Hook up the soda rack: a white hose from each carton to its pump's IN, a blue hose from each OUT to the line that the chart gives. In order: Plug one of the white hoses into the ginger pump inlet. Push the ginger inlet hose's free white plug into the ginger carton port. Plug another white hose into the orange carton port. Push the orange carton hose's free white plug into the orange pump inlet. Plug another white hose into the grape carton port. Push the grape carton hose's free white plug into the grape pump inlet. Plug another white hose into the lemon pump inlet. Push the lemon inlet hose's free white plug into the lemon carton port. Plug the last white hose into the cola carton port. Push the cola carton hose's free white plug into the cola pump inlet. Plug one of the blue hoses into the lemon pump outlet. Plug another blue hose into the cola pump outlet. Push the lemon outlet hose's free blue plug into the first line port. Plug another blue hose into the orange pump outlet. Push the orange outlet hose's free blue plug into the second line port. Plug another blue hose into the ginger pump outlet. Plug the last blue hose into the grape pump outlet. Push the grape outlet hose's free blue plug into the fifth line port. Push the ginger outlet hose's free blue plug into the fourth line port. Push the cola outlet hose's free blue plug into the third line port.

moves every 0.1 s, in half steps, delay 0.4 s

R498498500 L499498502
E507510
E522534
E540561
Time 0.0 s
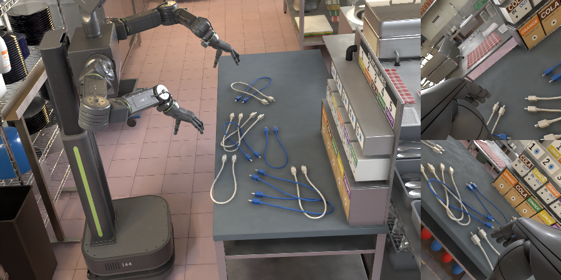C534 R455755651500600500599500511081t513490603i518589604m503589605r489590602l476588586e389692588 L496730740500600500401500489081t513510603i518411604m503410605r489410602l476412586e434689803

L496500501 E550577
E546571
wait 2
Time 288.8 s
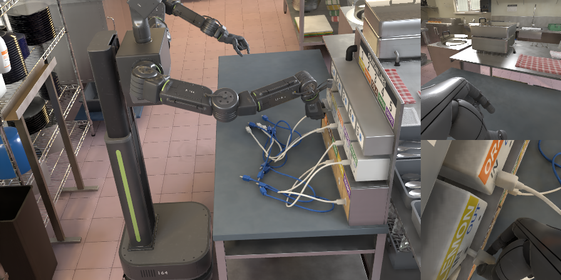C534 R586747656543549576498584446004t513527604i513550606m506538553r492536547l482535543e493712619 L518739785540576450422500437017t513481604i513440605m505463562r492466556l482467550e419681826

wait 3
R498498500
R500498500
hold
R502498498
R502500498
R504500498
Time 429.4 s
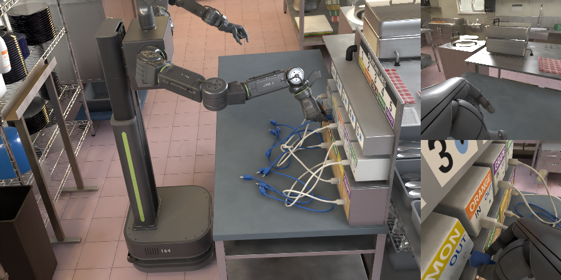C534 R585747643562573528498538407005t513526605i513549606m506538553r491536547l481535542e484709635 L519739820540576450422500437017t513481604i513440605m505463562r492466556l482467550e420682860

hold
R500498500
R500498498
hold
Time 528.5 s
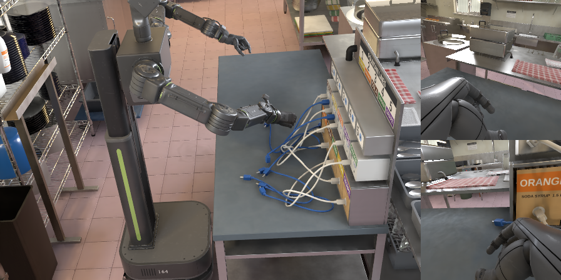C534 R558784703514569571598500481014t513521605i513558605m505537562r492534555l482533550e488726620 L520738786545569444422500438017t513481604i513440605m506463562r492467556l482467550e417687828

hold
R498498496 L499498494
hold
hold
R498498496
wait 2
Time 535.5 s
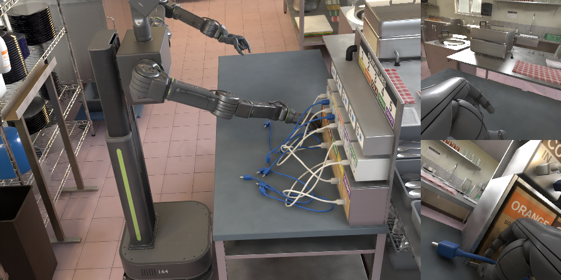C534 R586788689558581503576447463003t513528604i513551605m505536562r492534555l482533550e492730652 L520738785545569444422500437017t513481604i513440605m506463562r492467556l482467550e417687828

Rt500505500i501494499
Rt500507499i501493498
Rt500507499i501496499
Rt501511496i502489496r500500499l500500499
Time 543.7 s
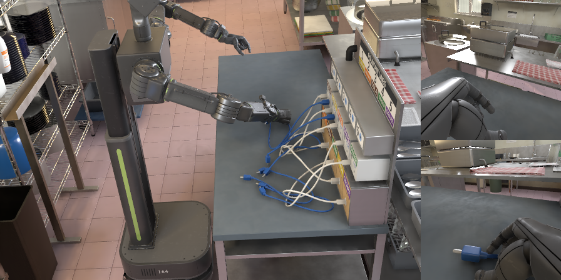C534 R553792722493573568599500511016t512519605i513559606m506536563r492533555l482533550e493726637 L520738785545569444422500437017t513481604i513440605m506463562r492467556l482467550e417687828

R498496504465490494500
R498496504463490494500
R499496506465492494500e514452551
R499496510469492496500i500501500
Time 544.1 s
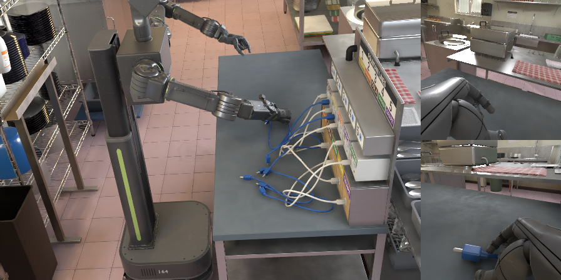C534 R553792723492576564599499513015t513519605i513559606m506536563r492533555l482533550e494723639 L520738785545569444422500437017t513481604i513440605m506463562r492467556l482467550e417687828

R498496514477496497500e503484540
R498496520484496498500
R497498523490498497500e497506529
R498498518i500499500
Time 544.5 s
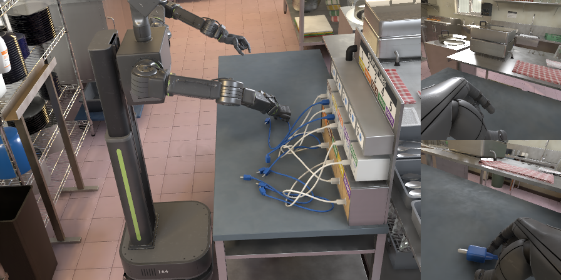C534 R553792723492587548598499518015t513520605i513559606m506536563r492533555l483533550e498714646 L520738785545569444422500437017t513481604i513440605m506463562r492467556l482467550e417687828

R496500517e495518513
R497498510
hold
R496500502
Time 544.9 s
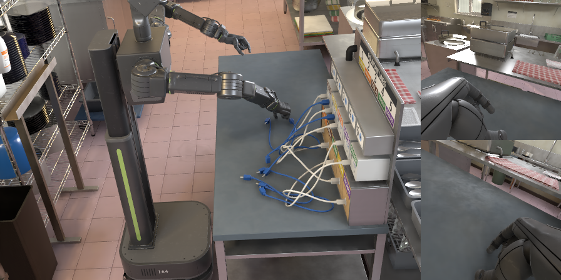C534 R553792726492592538598500520016t513520605i513560606m506536563r492533555l483533550e498711652 L520738785545569444422500437017t513481604i513440605m506463562r492467556l482467550e417687828

hold
hold
hold
R498486496e501504490
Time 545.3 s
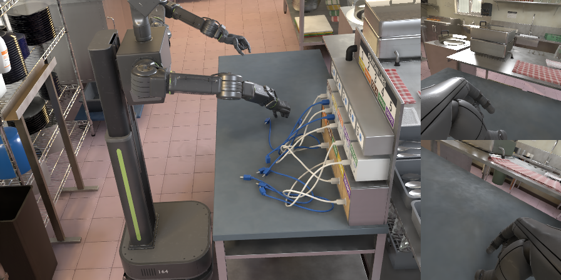C534 R553792728493593537598500521015t513519605i513559606m506536563r492533555l483533550e497713653 L520738785545569444422500437017t513481604i513440605m506463562r492467556l482467550e417687828

R499470494t500501500e501500478
R506456483504502502500
R513450472510506501500
R521454457516510502500
R530464446520512502500
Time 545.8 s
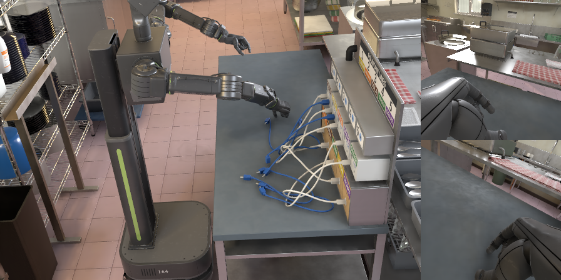C534 R553792728493593537598500521015t513520605i513559606m506536563r492533555l483533550e497713653 L520738785545569444422500437017t513481604i513440605m506463562r492467556l482467550e417687828

R539474437527514503500
R545484432529516503500
R550490432530518503500
R553496433530518503500
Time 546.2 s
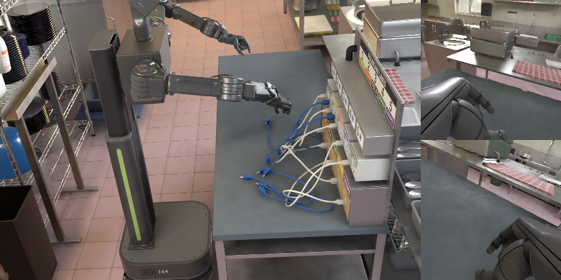C534 R555785725493591541598499518014t513520605i513559606m506536563r492533555l483533550e498712646 L520738785545569444422500437017t513481604i513440605m506463562r492467556l482467550e417687828

R551500440530518503500
R548504448529516503500
R540508461522514501500
R535504472516512500500
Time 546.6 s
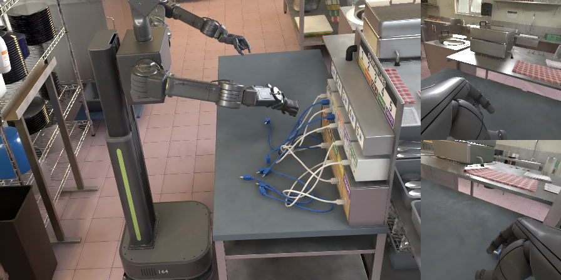C534 R563782715496583556600499508014t513520605i513559606m506536563r492533555l483533550e497714636 L520738785545569444422500437017t513481604i513440605m506463562r492467556l482467550e417687828

R522502483510508499500
R511498491506504499500
hold
hold
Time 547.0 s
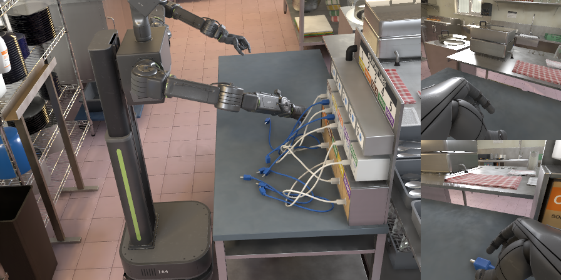C534 R570782708499575567600500501014t513520605i513559606m506536563r492533555l483533550e497714636 L520738785545569444422500437017t513481604i513440605m506463562r492467556l482467550e417687828

hold
hold
R491504511496502500500
R491506511490506501500i500499500e483558476
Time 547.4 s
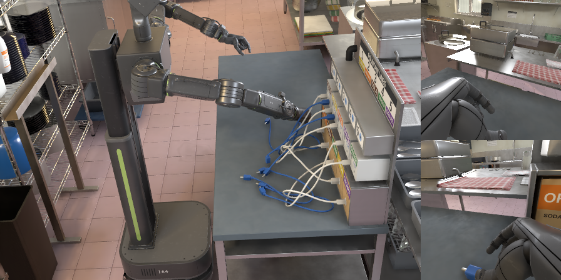C534 R573783706502571570600500498014t513520605i513559606m506536563r492533555l483533550e497712639 L520738785545569444422500437017t513481604i513440605m506463562r492467556l482467550e417687828

R489510513484514502500
R493510511478520501500
R495514513478520499500
R496520515480518498500
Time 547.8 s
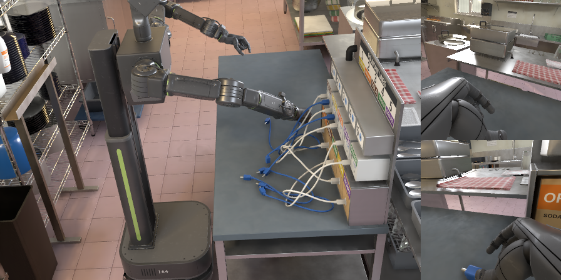C534 R573783707502572570600500497014t513520605i513559606m506536563r492533555l483533550e497712640 L520738785545569444422500437017t513481604i513440605m506463562r492467556l482467550e417687828

R497526512486514500500
R497526508490510499500
R498522504
R498518502
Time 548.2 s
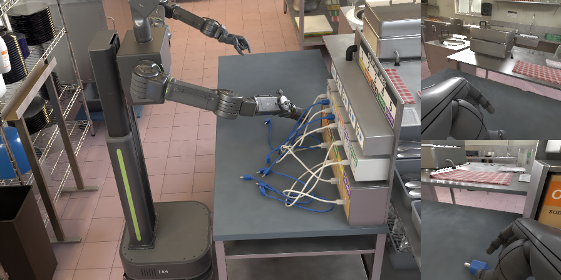C534 R572785709506579562599501490014t513520605i513558606m506536563r492533555l483533550e495722638 L520738785545569444422500437017t513481604i513440605m506463562r492467556l482467550e417687828

R498512500
hold
hold
hold
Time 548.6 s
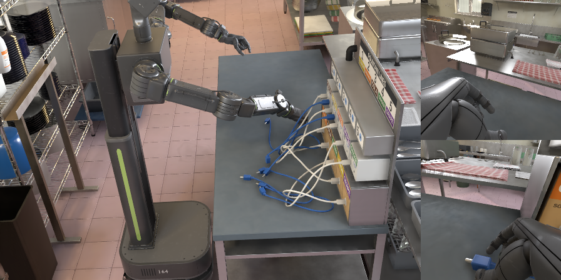C534 R572790711510583555599500483014t513520605i513558606m506536563r492533555l483533550e494725642 L520738785545569444422500437017t513481604i513440605m506463562r492467556l482467550e417687828

hold
R496498498508502499500
R496500496514502498500
R496500496520502498500
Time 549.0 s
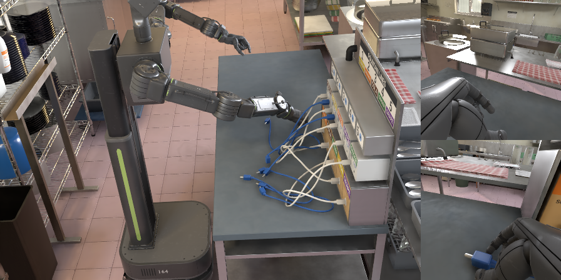C534 R572791711510583555599499483014t513520605i513558606m506536563r492533555l483533550e493726643 L520738785545569444422500437017t513481604i513440605m506463562r492467556l482467550e417687828

R496502496522502497500
hold
R496500498510502499500
R498498498
Rl499500500
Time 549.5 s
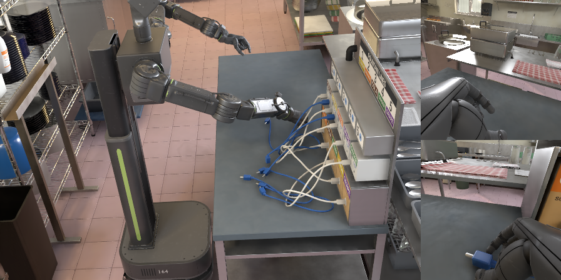C534 R572791711511580559598500482014t513520605i513558606m506536563r492533555l483533550e493728642 L520738785545569444422500437017t513481604i513440605m506463562r492467556l482467550e417687828

hold
hold
Rt500505500i500494500
Rl501500500
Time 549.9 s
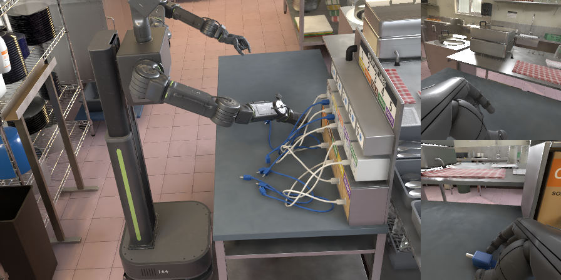C534 R572791711512575565598500481014t513520605i513558606m506536563r492533555l483533550e492730640 L520738785545569444422500437017t513481604i513440605m506463562r492467556l482467550e417687828

Rt500505500i500493500
Rt500505500i501493500
Rt500503500i500498499
Rt501512497i502486496m500500499
Rt502523492i504476490m500500497r500500498l500500498
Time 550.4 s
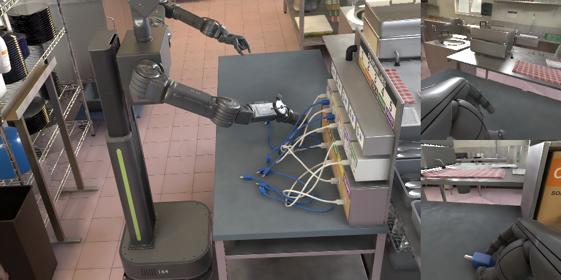C534 R572791711512575565598500481008t513524605i513553606m506536563r492533555l482533550e491731640 L520738785545569444422500437017t513481604i513440605m506463562r492467556l482467550e417687828

Rt503530486i506469484
Rm500500497r500500497l501500498
Rm500500497l501501498
Rr500500498
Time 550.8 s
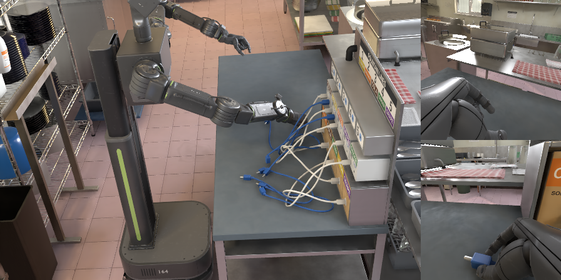C534 R572791711512575565598500481005t513526605i513551606m506536562r492533555l482533550e491731640 L520738785545569444422500437017t513481604i513440605m506463562r492467556l482467550e417687828

Rm500500497r500500498l500500498
hold
Rm500500497r500500498l500500498
hold
Rt503527489i505473487
Rt502516495i503485494m500500502r500500501l500500501
Rt500502499i500499498m500500504r500500503l500499505
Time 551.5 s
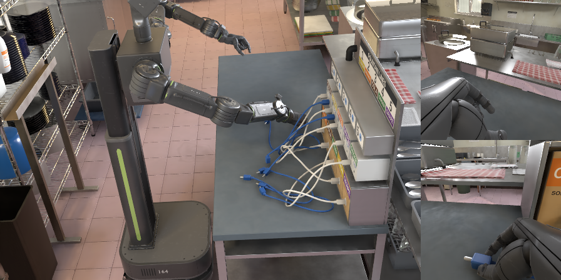C534 R572791711512575565598500481004t512527605i513550606m506537555r492533550l482533545e491731640 L520738785545569444422500437017t513481604i513440605m506463562r492467556l482467550e417687828

Rt500498500i499504499m499500507
Ri498504499r500500502
Rt500498500i499503500m500500502r500500502l500500502
R498500500504500498500m500500502l500501502
R498504502507500495500i500500501m500500501r500500502
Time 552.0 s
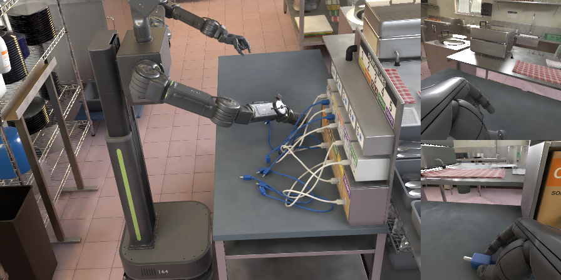C534 R572791711512575565598500481005t512526605i514551606m506536556r492533551l482533546e491731640 L520738785545569444422500437017t513481604i513440605m506463562r492467556l482467550e417687828

R498506502509500495500
R498504502i500499500l501500501
Rt500501500r500501501
R498500500504500500500l501500500
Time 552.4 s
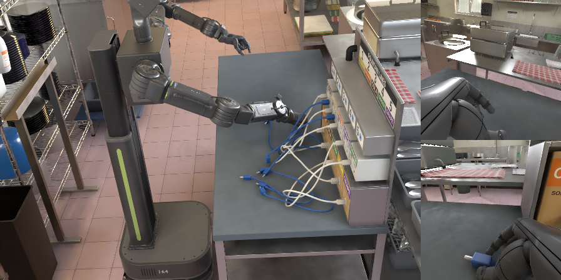C534 R572791711512575565598500481009t512524605i513555605m505536561r492533554l482533550e491731640 L520738785545569444422500437017t513481604i513440605m506463562r492467556l482467550e417687828

R498498500502500500500
Rl500500499
R498498498
hold
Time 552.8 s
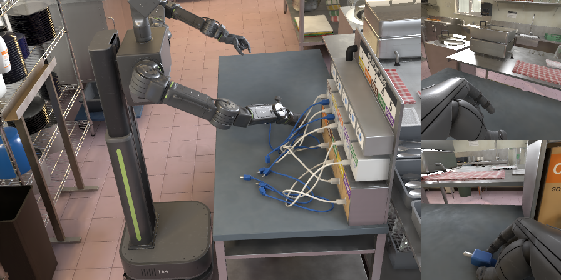C534 R572792712514572568598499481009t512524605i513554606m505536562r492533555l482533551e490733641 L520738785545569444422500437017t513481604i513440605m506463562r492467556l482467550e417687828

hold
Rl500499499
Rt500505500i500494500
hold
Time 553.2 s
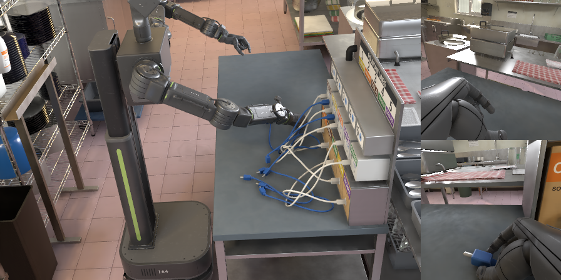C534 R572792712514572568598499481008t512525605i513554606m505536562r492534556l482533550e490733641 L520738785545569444422500437017t513481604i513440605m506463562r492467556l482467550e417687828

Rt500503500i500497500
Rt501513496i502487495m500500499r500500499l500501500
Rt502523491i504476490m500500497r500500497l500501498
Rt504530486i506470485
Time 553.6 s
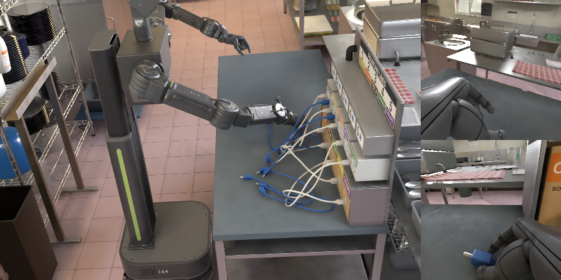C534 R572792712514572568598499481006t512526605i513553606m505536562r492534556l482532550e490733641 L520738785545569444422500437017t513481604i513440605m506463562r492467556l482467550e417687828

Rm500500497l500500498
Rm500500497r500500498l500500498
Rr500500498
Rm500500497r500500498l500501498
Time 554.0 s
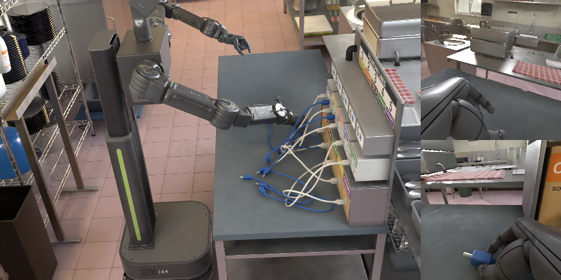C534 R572792712514572568598499481004t512527605i514551606m505536560r492534554l482533548e490733641 L520738785545569444422500437017t513481604i513440605m506463562r492467556l482467550e417687828

Rr500500498
hold
Rm500500498r500500498l500501498
R494488499
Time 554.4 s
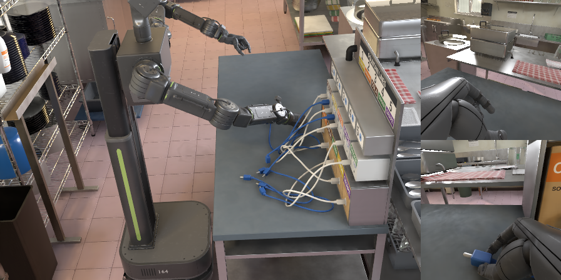C534 R572792712514572568598499481003t512528605i513551606m505537557r492534551l482533546e490733641 L520738785545569444422500437017t513481604i513440605m506463562r492467556l482467550e417687828

R486472498
R477452495500504504500m500501499r499501499l500500499e503480459
R468436488503508510500
R466430484504514516500
R465432478507520521500
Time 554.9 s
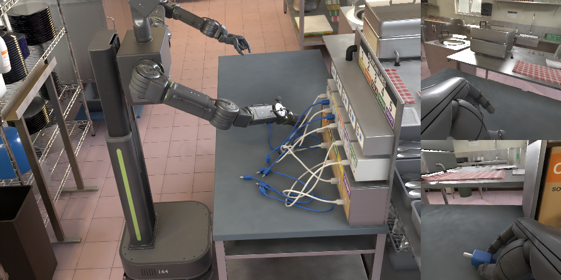C534 R572792712514572568598499481003t512528605i513551606m505537554r492534549l482535544e490733641 L520738785545569444422500437017t513481604i513440605m506463562r492467556l482467550e417687828

R467436474507524527500m500500499r500501499
R468440471506526532500e506460461
R468442471506526534500
R467444472506526534500
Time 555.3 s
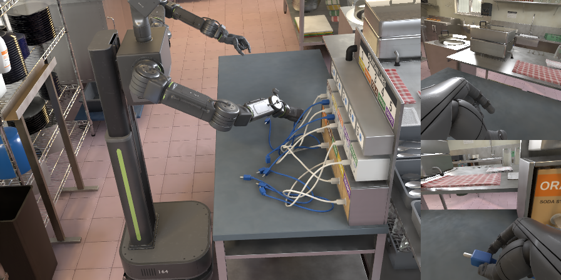C534 R567781710514572569596506474004t512528605i513551606m505538553r491535548l482535543e491729631 L520738785545569444422500437017t513481604i513440605m506463562r492467556l482467550e417687828

R468446471508528533500
R470448471510528531500
R478446470512530531500
R484446470515530528500
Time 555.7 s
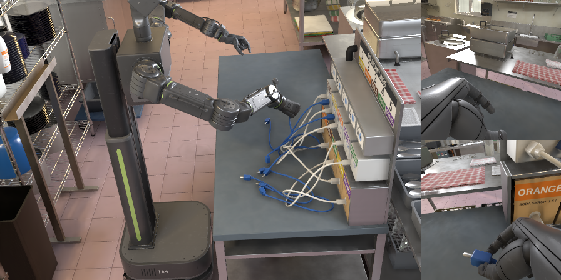C534 R563773706512571569591521463004t512528605i513551606m505538552r491536547l482535543e491725626 L520738785545569444422500437017t513481604i513440605m506463562r492467556l482467550e417687828

R490444467517532526500e499474476
R494444464519532524500
R494446464519532522500
R494446464521532522500
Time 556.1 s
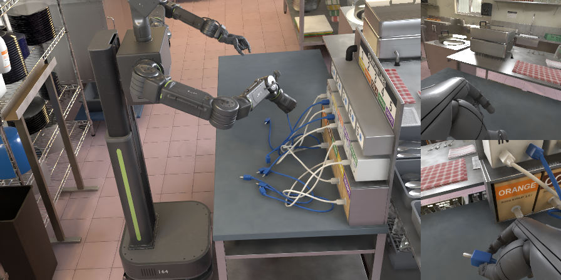C534 R559764701512569572577539450004t512528605i513551606m505538552r491536547l482535543e491720620 L520738785545569444422500437017t513481604i513440605m506463562r492467556l482467550e417687828

R496446466521532522500
R498446466521532522500
R498448466521532522500
R498448466520534520500
